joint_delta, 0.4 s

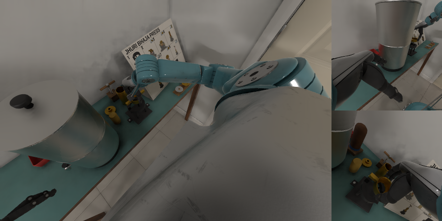R joints 40 48 -41 130 30 -89 54, 465 -221 140, 0 0 -100, 100 1 0, 52, tips 16 12 124, 22 78 125, 4 79 125. L joints -24 56 15 137 86 -51 16, 313 205 152, -22 -63 -75, -94 33 0, 96, tips 15 12 123, 21 -106 124, 4 -106 125. Torso joints 268. Base. Camera 129 -52 568, 35 -40 -85, -76 -65 0

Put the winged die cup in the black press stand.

R485480480475460520506485t503533493i499479496m501488497 L499499500499501500498500 B500500500
